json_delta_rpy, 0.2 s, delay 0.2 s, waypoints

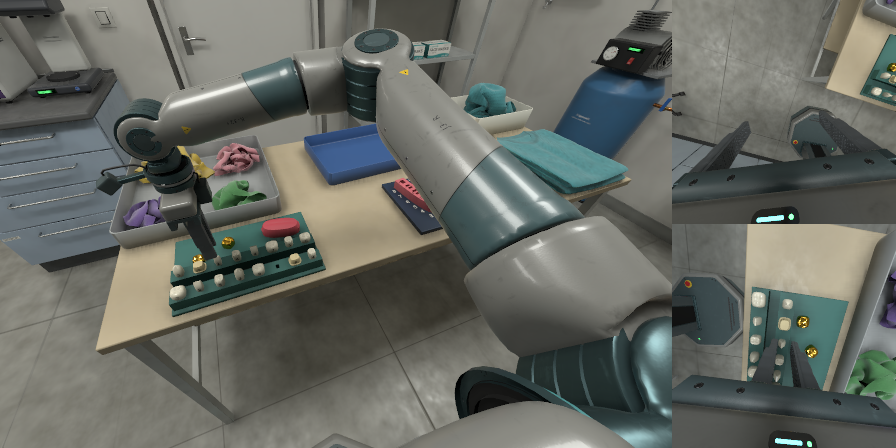R 586 26 86, 0 -1 -100, 99 -11 0, 24. L 440 422 264, 0 0 -100, 33 -94 0, 128. Base. Head -28 44. Camera 128 -36 519, 64 -34 -69, -46 -89 0

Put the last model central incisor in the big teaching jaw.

{"right": {"position": {"x": 0.8, "y": 0.9, "z": -6.6}, "rotation": {"roll": 0.1, "pitch": -0.1, "yaw": 0.0}}, "left": {"position": {"x": 0.3, "y": 0.3, "z": -0.4}}, "base": {"forward": 0.3, "left": -0.2, "turn_left": 0.0}, "head": {"pan": 0.1, "tilt": 0.0}}
